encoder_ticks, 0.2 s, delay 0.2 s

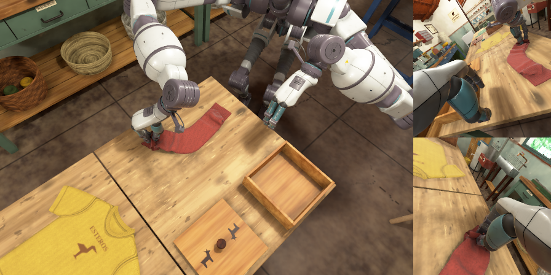R joints 149 31 -103 86 -110 103 -67, 914 -196 23, 1 -1 -100, 45 -89 2, 0, tips 21 43 154, 30 64 155, 6 63 154. L joints 117 56 -47 133 62 -92 53, 685 170 112, 17 -4 -98, -96 21 -18, 59, tips 21 -18 153, 30 -98 155, 6 -98 154. Torso joints 155. Camera 1263 168 855, -46 -19 -87, -45 89 4
3740,2401,872,3024,792,3215,1290,0,21,43,154,30,64,155,6,63,154,3374,2681,1515,3557,2759,996,2655,59,21,-18,153,30,-98,155,6,-98,154,155

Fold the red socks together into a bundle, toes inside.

3743,2399,873,3023,793,3220,1288,0,25,73,143,28,42,146,6,55,150,3374,2681,1515,3557,2759,996,2655,59,21,-18,153,30,-98,155,6,-98,154,155
